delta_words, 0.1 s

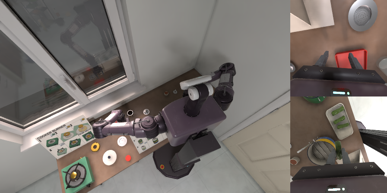R 273 1173 555, 1 100 -9, 12 -9 -99, 19. L -298 1277 443, 0 100 0, -97 0 -24, 66. Base. Camera 2118, -7 85 51, 100 8 0

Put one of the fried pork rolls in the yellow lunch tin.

R left 9 away 14 ccw 9 close 2 L right 0 B500500500
